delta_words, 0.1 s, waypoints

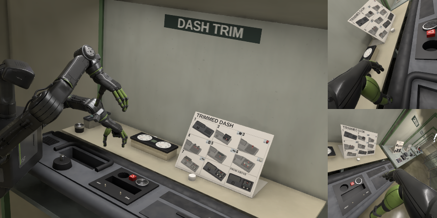R -173 503 1437, 0 100 0, 99 0 -13, 96, tips 15 -12 123, 21 106 124, 4 106 125, -13 107 122, -28 104 102. L -188 819 1754, 1 100 -1, -99 1 -12, 74, tips 15 -2 125, 23 -91 126, 6 -92 125, -10 -40 66, -21 -39 60. Base. Camera 887, 3 33 94, 100 -8 0

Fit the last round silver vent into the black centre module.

R right 1 near 1 tipaway 0 L left 38 away 69 cw 4 close 1t500500500i500500500m500500501l500500500 B500500500
